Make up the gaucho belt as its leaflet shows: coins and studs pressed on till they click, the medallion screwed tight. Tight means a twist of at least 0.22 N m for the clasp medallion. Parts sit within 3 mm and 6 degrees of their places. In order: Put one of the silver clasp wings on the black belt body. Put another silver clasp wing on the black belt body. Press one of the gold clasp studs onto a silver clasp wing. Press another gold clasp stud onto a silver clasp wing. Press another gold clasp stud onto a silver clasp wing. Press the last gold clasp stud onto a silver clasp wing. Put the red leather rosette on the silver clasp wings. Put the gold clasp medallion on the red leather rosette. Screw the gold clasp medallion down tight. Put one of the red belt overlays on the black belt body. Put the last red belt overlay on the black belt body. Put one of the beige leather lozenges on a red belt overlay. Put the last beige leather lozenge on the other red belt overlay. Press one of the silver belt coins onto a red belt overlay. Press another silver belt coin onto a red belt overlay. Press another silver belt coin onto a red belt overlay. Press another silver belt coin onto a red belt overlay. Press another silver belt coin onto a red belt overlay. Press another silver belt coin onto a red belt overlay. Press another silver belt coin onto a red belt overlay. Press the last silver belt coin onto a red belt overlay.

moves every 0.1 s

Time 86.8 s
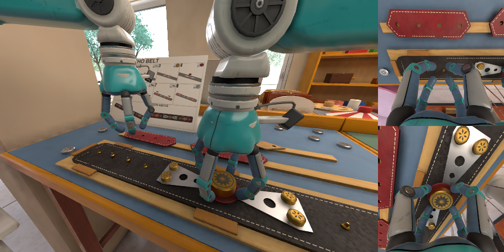C522 R512542288500600500442500419052t500467623i533500623m500533624r467500624e583483280 L465529316500600500591500541030t500522623i522500623m500478623r478500624e394471300

R500498499500444500500
R501498499500443500500
R500498499500443500500
R500498499500444500500
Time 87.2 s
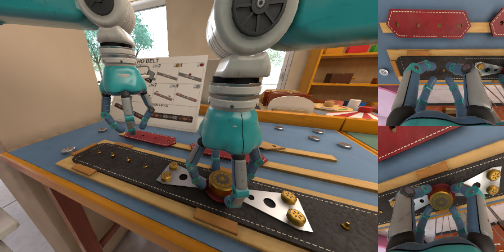C522 R512542288500600500521500402052t500467623i533500623m500533624r467500624e583481281 L465529316500600500591500541030t500522623i522500623m500478623r478500624e394471300

R500498499500443500500
R500498499500443501500
R500498500500444501500e502494500
R501498500500447500500
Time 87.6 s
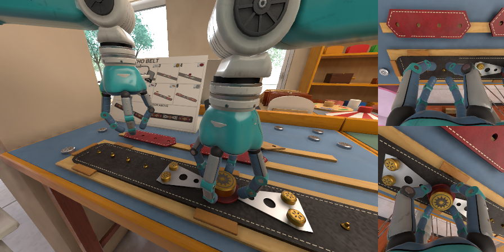C522 R512542289500600500586500450052t500467623i533500623m500533624r467500624e583480281 L465529316500600500591500541030t500522623i522500623m500478623r478500624e394471300

R501498499501467500500
R500498499500487500500
R500498499500498500500
hold
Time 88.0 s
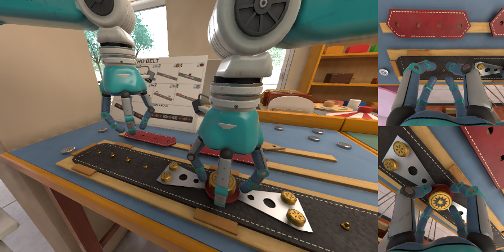C522 R512542288500600500595500468052t500467623i533500623m500533624r467500624e584479281 L465529316500600500591500541030t500522623i522500623m500478623r478500624e394471300

Rt500504500i495500500m500495500r505500500
Rt500505500m500494500r506500500
R499499499500502500500t500505500i495500500
R499499498500504500500t500505500i495500500m500494500r506500500
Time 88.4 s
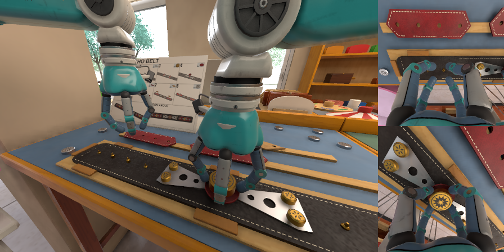C522 R512542288500600500594500466043t500472623i528500623m500528624r472500624e584479281 L465529316500600500591500541030t500522623i522500623m500478623r478500624e394471300

R499498498500508500500t500505500i495500500m500494500r506500500
R500498499500516500500t500501500i497500500m500499500r506500500
R500498499500526500500t500504498i493500497m500492497r507500497
R500498499500539500500t500511495i483500493m500482492r517500492
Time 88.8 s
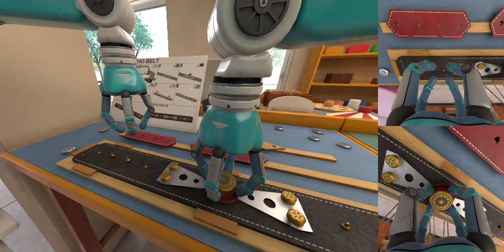C522 R512542288500600500584500446040t500473624i527500624m500527624r474500624e584479281 L465529316500600500591500541030t500522623i522500623m500478623r478500624e394471300

R499498499500550500500t500518491i474500487m500473486r525500486
R499498500500556500500t500519491i473500486m500473486r526500486
R500498500500557500500t500518492i474500487r525500487e500501500
R500497499500557500500
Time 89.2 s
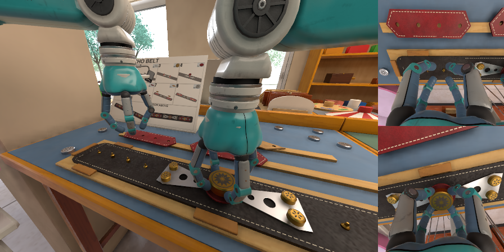C522 R512542288500600500511500401037t500475622i526500623m500526623r475500623e584481281 L465529316500600500591500541030t500522623i522500623m500478623r478500624e394471300

R499497499500556500500
R499497499500556500500
R500497499500557500500
R500497499500557499500
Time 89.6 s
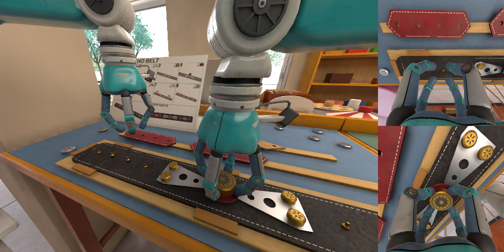C522 R512542288500600500434500425037t500475622i526500623m500526623r475500623e584483280 L465528316500600500591500541030t500522623i522500623m500478623r478500624e394471300

R499497499500557499500
R499497499500556500500
R499498499500556500500
R499498498500557500500
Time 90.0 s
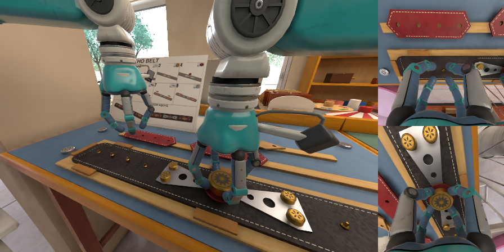C522 R512542288500600500401500487037t500475622i526500623m500525623r475500623e583486280 L465528316500600500591500541030t500522623i522500623m500478623r478500624e394471300

R499498498500557500500
R499498498500557500500
R499497498500557500500e500505499
R499497498500556500500
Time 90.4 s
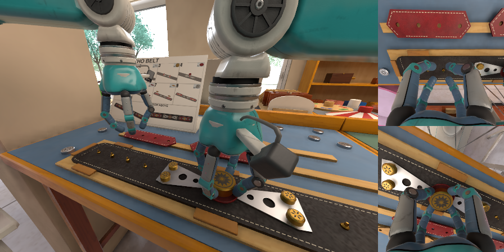C522 R512542288500600500432500573037t500475622i526500623m500525623r475500623e583489279 L465528316500600500591500541030t500522623i522500623m500478623r478500624e394471300

R499498498500556500500
R499498498500557500500
R499497499500557500500
R499497499500556500500
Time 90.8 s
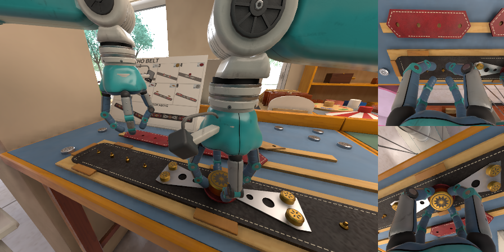C522 R512542288500600499508501600037t500475622i526500623m500525623r475500623e583493278 L465528316500600500591500541030t500522623i522500623m500478623r478500624e394471300

R499497499500556500500
R500497499500557500500
R500497499500557500500e499507498
R500497499501556500500m501474487
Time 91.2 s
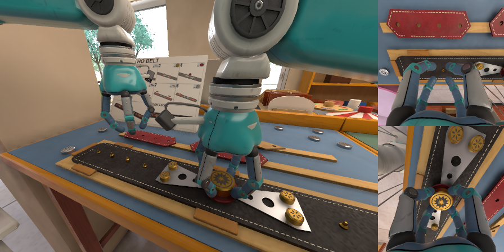C522 R512542288499600499572501569037t500475622i526500623m500525623r475500623e583497277 L465528316500600500591500541030t500522623i522500623m500478623r478500624e394471300

R500498499501553500500
R500498499500533500500
R500497499500513500500
Rm501474487
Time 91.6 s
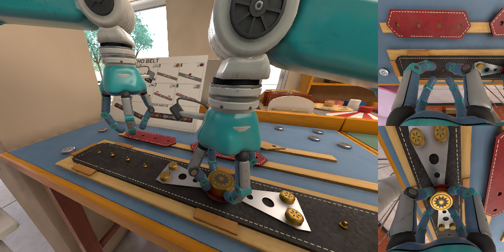C522 R512542288499600500597500525037t500475622i526500623m500525623r475500623e582500277 L465529316500600500591500541030t500522623i522500623m500478623r478500624e394471300

Rm501474487
Rm501474487
Rm501474487
Rm502474487
R500497498m502474487
Rm502474487
Rm502474487
Rm502474487
Rm502474487
R500497499500499500500t500509497i486500495m501486495r513500495
R500497499500496500500t500501500i499500500m500499500r501500500
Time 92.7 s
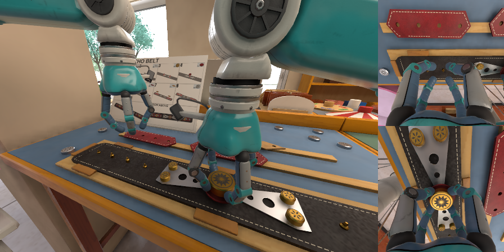C522 R512542288499600500597500526037t500475623i526500623m500526623r475500623e582500276 L465529316500600500591500541030t500522623i522500623m500478623r478500624e394471300

R500497499500489500500t500499500i501500500m500501500r499500500
R500497499500480500500t500497500i503500500m500503500r498500500
R500498499500467500500t500497499i503500499m500503499r497500499
R500498499500454500500t500495500i505500500m500505500r494500500
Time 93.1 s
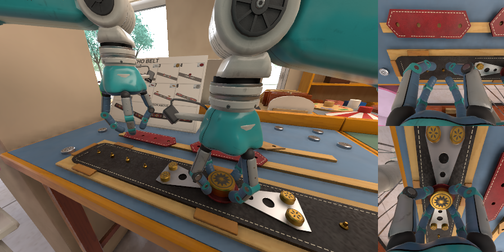C522 R512542288499600500589501546043t500472623i529500623m500528623r473500623e583499277 L465529316500600500591500541030t500522623i522500623m500478623r478500624e394471300

R500498499500446500500i504500500r494500500
R500498500500444500500r496500500
R501498500500443500500i501500500
R501498499500444500500
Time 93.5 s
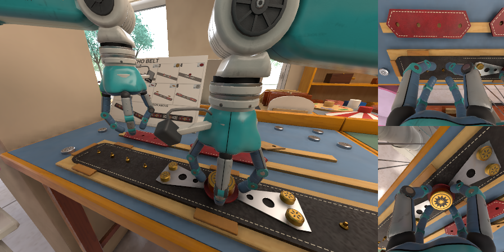C522 R512542288500600500530501595051t500468623i533500623m500532623r467500623e583494278 L465529316500600500591500541030t500522623i522500623m500478623r478500624e394471300

R500498499500444500500
R499498499500443500500
R500498499500443500500
R500498499500443500500e499487503
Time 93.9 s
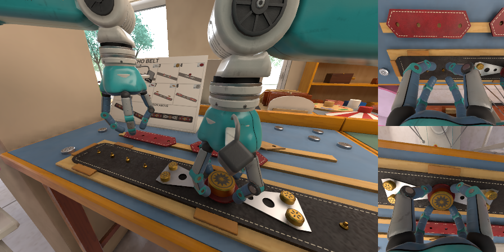C522 R512542288500600499449501586051t500468623i533500623m500533623r467500623e584490279 L465529316500600500591500541030t500522623i522500623m500478623r478500624e394471300

R499498499500444500500
R499497499500443500500
R500497499500443500500
R500498499500444500500
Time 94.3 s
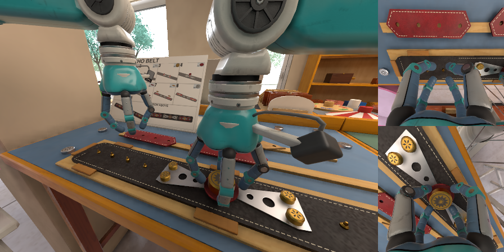C522 R512541288500600500400500510051t500468623i533500623m500533623r467500623e583486280 L465528316500600500591500541030t500522623i522500623m500478623r478500624e394471300

R500499499500444500500
R500499499500443500500
R500498499500443500500
R500498499500443500500
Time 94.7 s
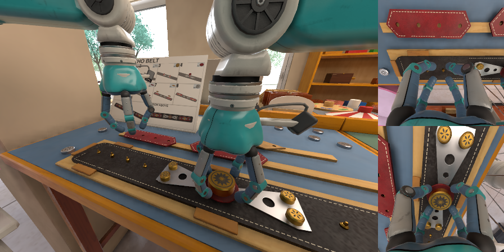C522 R512541288501600500426500433051t500468623i533500623m500533623r467500623e583483280 L465528316500600500591500541030t500522623i522500623m500478623r478500624e394471300

R500498499500443500500
R500498499500443501500
R499498499500443501500
R500498499500444500500
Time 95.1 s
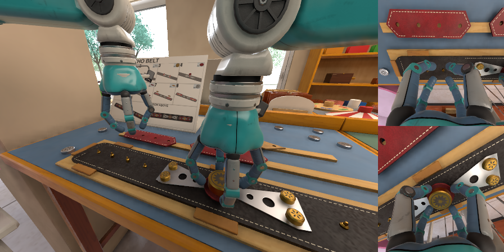C522 R512541288500600500501500400051t500468623i533500623m500533623r467500623e584482280 L465528316500600500591500541030t500522623i522500623m500478623r478500624e394471300

R500498499501444500500
R500498500501443500500
R501498500500443500500
R501498499500443500500e499491501
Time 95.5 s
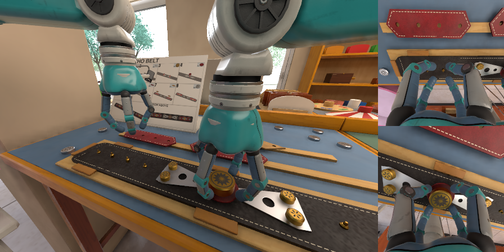C522 R512541288500600500575500434051t500468623i533500623m500533623r467500623e584480281 L465528316500600500591500541030t500522623i522500623m500478623r478500624e394471300

R500498499500456500500 Le500498500
R500497499500478500500
hold
hold
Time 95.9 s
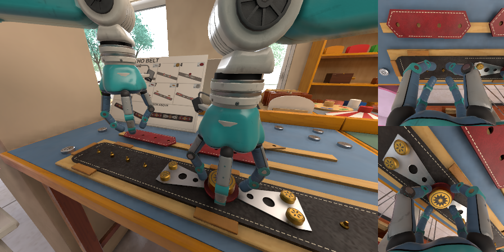C522 R512541288500600500595500468051t500468623i533500623m500533623r467500623e584477281 L465528316500600500591500541030t500522623i522500623m500478623r478500624e394470300

hold
hold
R500499499
hold
hold
R499499499
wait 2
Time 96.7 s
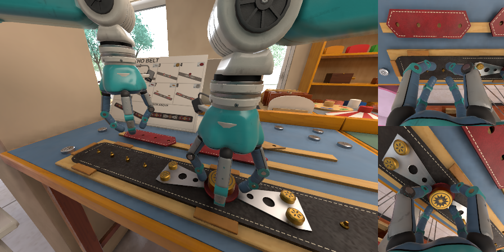C522 R512541288500600500595500468051t500468623i533500623m500533623r467500623e583477281 L465528316500600500591500541030t500522623i522500623m500478623r478500624e394471300

Rt500504500i496500500m500495500r504500500
R500499500500501500500t500505500i495500500
R500499500500504500500m500494500r505500500
R500498499500508500500t500505500i495500500m500494500r504500500
R500498499500516500500t500499500i495500500m500494500r504500500
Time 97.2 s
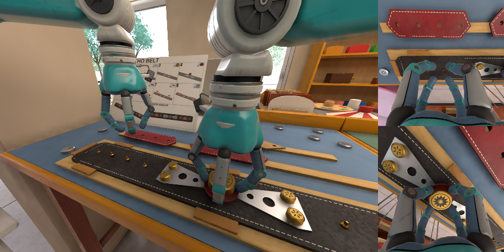C522 R512541288500600500593500464042t500472623i528500623m500528623r471500623e583478281 L465528316500600500591500541030t500522623i522500623m500478623r478500624e394471300

R500498499500526500500t500499500i495500500m500494500r504500500
R500498499500539500500t500501500i499500500m500498499r501500500
R499498499500550500500t500509497i490500496m500489495r510500496
R499498499500556500500t500516494i480500491m500479490r520500491
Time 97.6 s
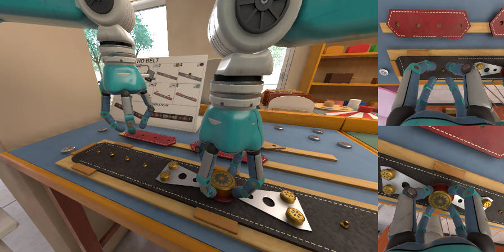C522 R512541288500600500560500420040t500472623i526500623m500525624r473500623e584479281 L465528316500600500591500541030t500522623i522500623m500478623r478500624e394471300

R500498500500556500500t500520491i473500486m500472485r527500487
R500498500500556500500t500519492m500473486
R500498499500557499500i475500488r525500488
R500498499500557499500
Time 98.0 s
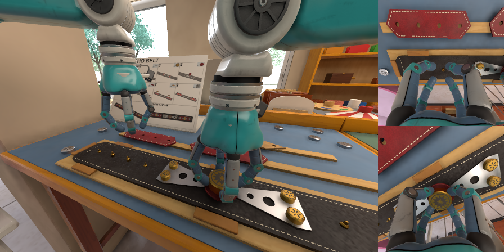C522 R512541288500600500481500402037t500473623i525500623m500524623r474500622e584482280 L465528316500600500591500541030t500522623i522500623m500478623r478500624e394470300

R500498499500556500500
R500498499500556500500
R501498499500556500500
R500498499500557500500
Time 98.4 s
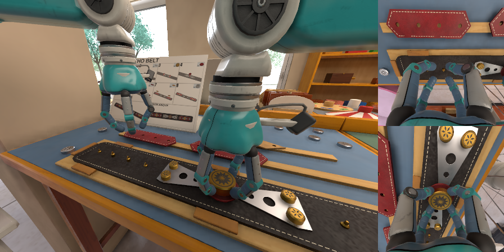C522 R512542288500600500415500448037t500474623i525500623m500524623r474500622e584484280 L465528316500600500591500541030t500522623i522500623m500478623r478500624e394470300

R500498499500557500500
R500498499500556500500
R500498499500556500500e500504499
R500498499500556500500
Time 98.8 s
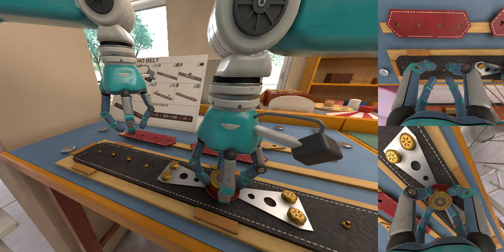C522 R512542288500600500404500528037t500474623i525500623m500524623r474500622e584487280 L465528316500600500591500541030t500522623i522500623m500478623r478500624e394471300

R500498499500557500500
R500497499500557500500
R500497498500557500500
R500498498500556500500
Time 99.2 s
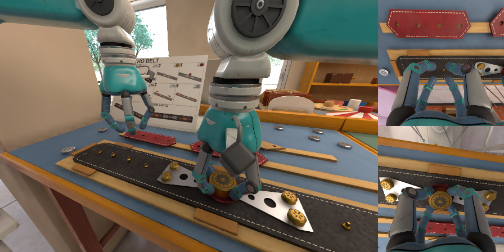C522 R512542289500600500448500585037t500474623i525500623m500524623r474500622e584491279 L465529316500600500591500541030t500522623i522500623m500478623r478500624e394471300

R500498498500556500500i475501488r525501488
R500498499500556500500i475501488r525501488
R499498499500557500500i475501487r525501488e499506499
R499498499500556500500i475502488r525502488
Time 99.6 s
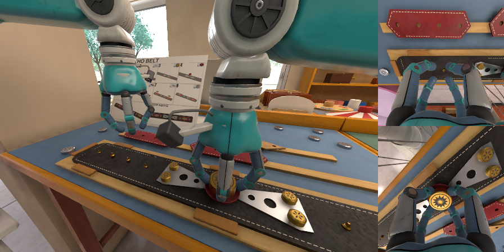C522 R512542288500600500537500593037t500474623i525500623m500524623r474500622e583495278 L465528316500600500591500541030t500522623i522500623m500478623r478500624e394471300

R499498499500556500500i476502488r525502488
R499497499501556500500i476502488r525502488
R499497499501553500500i475502488r525502488
R499497499500534501500i475502488r525502488
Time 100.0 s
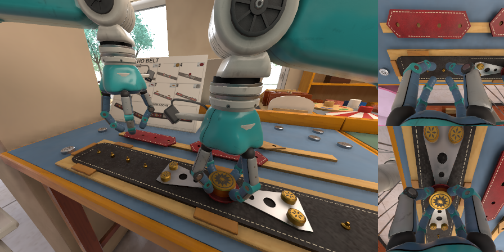C522 R512542289500600500593500537037t500474623i525500623m500524623r474500622e583499277 L465528316500600500591500541030t500522623i522500623m500478623r478500624e394470300

R499497499500513500500i475502488r525502488
Ri475502488r525502488
Ri475502488r525502488
Ri475502488r525502488
Ri475502488r525502488
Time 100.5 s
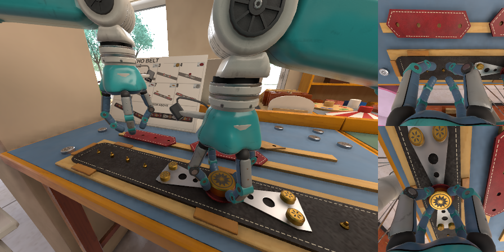C522 R512542289500600500596500526037t500474623i525500623m500524623r474500622e582500277 L465528316500600500591500541030t500522623i522500623m500478623r478500624e394471300

R500497499500498500500t500510496i487501495m500486494r513501495
R500497499500496500500t500499500i499500500m500499500r501500500
R499497499500489500500t500499500i501500500m500501500r499500500
R499497498500480500500t500497500i502500500m500503500r498500500
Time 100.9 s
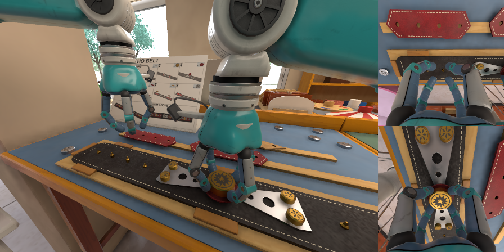C522 R512541289500600500593500538041t500472623i527500623m500526624r472500623e582499277 L465528316500600500591500541030t500522623i522500623m500478623r478500624e394471300

R500498498500468500500t500497500i503500500m500503500r497500500
R500499499500454500500t500495500i505500500m500506500r495500500
R500499499500446500500t500497500i506500499m500506499r496500500
R500498499500444500500i504500500m500504500
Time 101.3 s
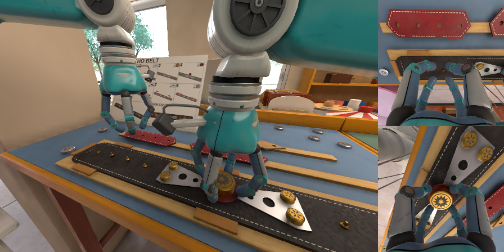C522 R512542288500600500548500588051t500467623i532500623m500532623r468500623e583496278 L465528316500600500591500541030t500522623i522500623m500478623r478500624e394471300

R500498499500444500500
R500498499500443500500r499500500
R500498499500444500500
R500498499500444500500
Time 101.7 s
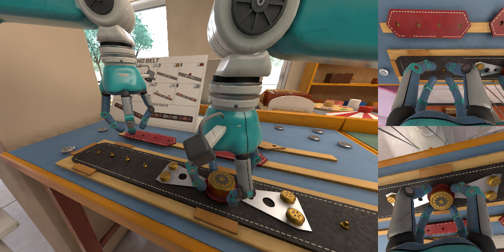C522 R512541288500600500467500595052t500467623i533500623m500533624r467500623e583492279 L465528316500600500591500541030t500522623i522500623m500478623r478500624e394471300

R500498500500444500500
R500498500500443500500e500489502
R500498499500443500500
R500499499500444500500
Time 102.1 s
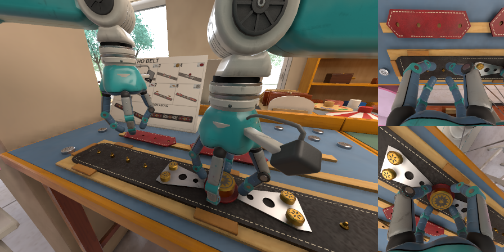C522 R512542288500600500408500539052t500467623i533500623m500533624r467500623e584488280 L465529316500600500591500541030t500522623i522500623m500478623r478500624e394471300

R500499499500444500500
R499498499500443500500
R499497499500443500500
R500497499500444500500
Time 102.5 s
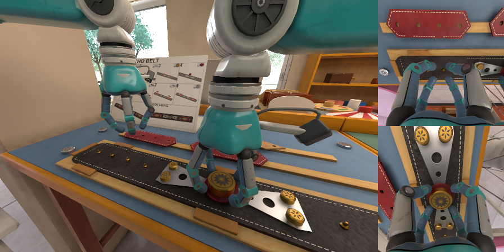C522 R512542288500600500409500458052t500467623i533500623m500533624r467500623e584485280 L465529316500600500591500541030t500522623i522500623m500478623r478500624e394471300

R500498499500444500500
R500499499500444500500
R500499499500443500500
R500499500500443500500
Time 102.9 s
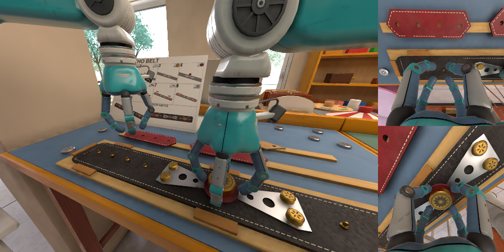C522 R512542288500600500470500405052t500467623i533500623m500533624r467500623e584483280 L465529316500600500591500541030t500522623i522500623m500478623r478500624e394471300

R500498500501443500500
R500498499501444500500e500491501
R500498499500444500500
R500498499500444500500
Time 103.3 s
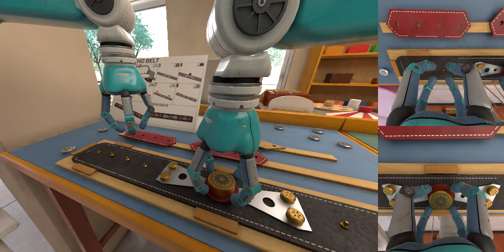C522 R512542288500600500541500409052t500467623i533500623m500533624r467500623e583480281 L465528316500600500591500541030t500522623i522500623m500478623r478500624e394471300

R500498499500444500500
R500498499500443500500
R500498499500456500500
R500498499500478500500
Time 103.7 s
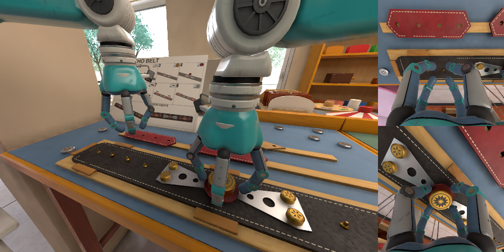C522 R512542288500600500593500463052t500467623i533500623m500533624r467500623e583478281 L465528316500600500591500541030t500522623i522500623m500478623r478500624e394471300

hold
R500498499
hold
Rt500504500i495500500m500494500r504500500
R500498499500501500500
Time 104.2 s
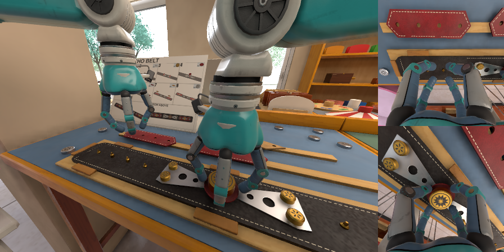C522 R512541288500600500595500468051t500468623i533500623m500532624r468500623e583478281 L465528316500600500591500541030t500522623i522500623m500478623r478500624e394471300

R500498499500503500500t500504500i495500500m500494500r505500500
R500498499500506500500t500504500i495500500m500494500r504500500
R500498499500512500500t500504500i495500500m500494500r504500500
R500499499500520500500t500499500i495500500m500494499r504500500
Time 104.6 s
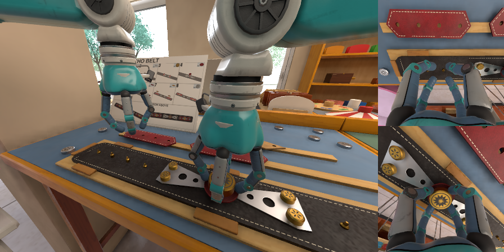C522 R512541288500600500590500455040t500472623i527500624m500526624r473500623e583478281 L465528316500600500591500541030t500522623i522500623m500478623r478500624e394471300

R500499499500531500500t500499500i500500499m500499499r505500500
R500499499500543500500t500507497i490500496m500489495r509500497
R499499500500551500500t500515494i480500491m500479490r519500492
R499498500501553500500t500520492i472500487m500472486r526500487
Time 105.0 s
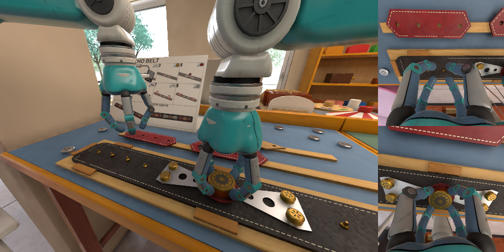C522 R512542288500600500544500410038t500473622i526500623m500524623r474500623e584480281 L465528316500600500591500541030t500522623i522500623m500478623r478500624e394471300

R499498500501553500500e500500500
R500498500500553500500i474500487
R500497500500554500500
R500498499500554500500
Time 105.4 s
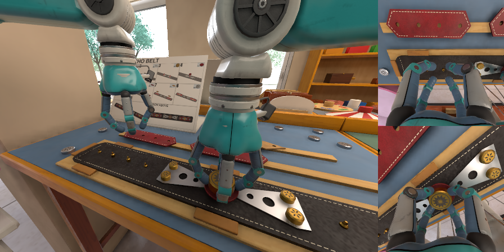C522 R512542288500600500477500403037t500473623i525500623m500524623r474500623e584482280 L465528316500600500591500541030t500522623i522500623m500478623r478500624e394471300

R500498499500553500500
R500498499500553499500
R500498499500548500500
R501497499500538500500
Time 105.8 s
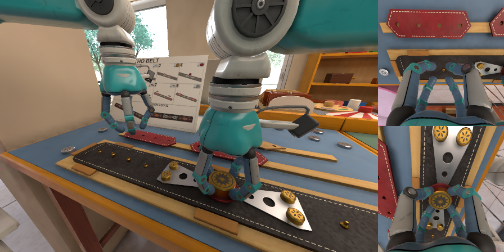C522 R512542288500600500413500451037t500473623i525500623m500524623r474500623e584484280 L465529316500600500591500541030t500522623i522500623m500478623r478500624e394471300

R501497499500531500500
R500497499500529500500
R499497499500528500500
R499497499500528500500
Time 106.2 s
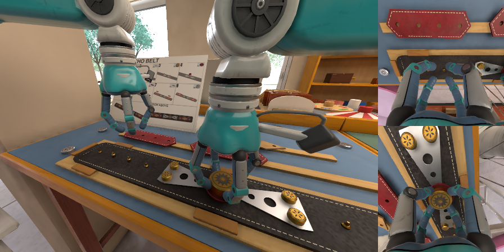C522 R512542288500600500401500486037t500473623i525500623m500524623r474500623e584486280 L465529316500600500591500541030t500522623i522500623m500478623r478500624e394471300

R499497499500528500500
R500497499500528500500
R500498499500528500500e501500500
R500498499500528500500
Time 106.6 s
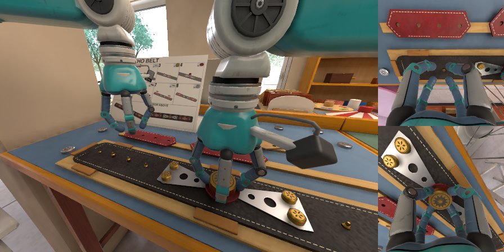C522 R512542288500600500405500532037t500473623i525500623m500524623r475500623e584487280 L465528316500600500591500541030t500522623i522500623m500478623r478500624e394470300

R500498498500528500500
R500498498500528500500
R500498498500528500500
R500498498500528500500
